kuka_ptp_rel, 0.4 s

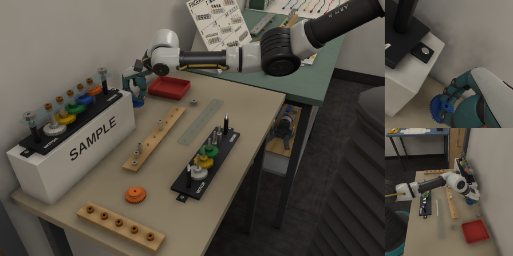R joints 30 35 52 12 -52 31, 521 -617 65, 3 -1 -100, 71 -71 3, 10, tips 15 34 124, 25 58 125, 7 60 125, -10 43 56, -22 41 51. Torso joints 407. Base. Camera 605 302 608, -23 -77 -59, -96 28 0

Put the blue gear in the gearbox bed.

PTP_REL {A1 -8.30, A2 4.49, A3 17.46, A4 3.36, A5 -9.99, A6 5.72}
GRIP(0.0)
